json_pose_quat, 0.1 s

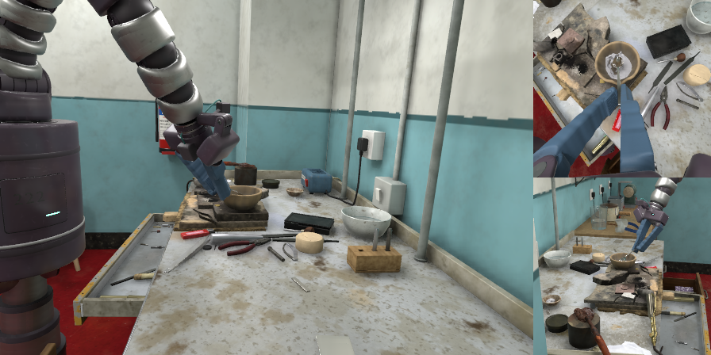R 421 293 99, -6 55 -83, 99 12 0, 8. Camera 982 -275 304, -59 78 -20, 79 61 5
{"arm": {"position": [0.421, 0.293, 0.099], "rotation": [0.216, -0.634, -0.717, -0.193], "gripper": 0.008}}

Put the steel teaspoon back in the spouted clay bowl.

{"arm": {"position": [0.421, 0.292, 0.093], "rotation": [0.218, -0.632, -0.716, -0.201], "gripper": 0.023}}
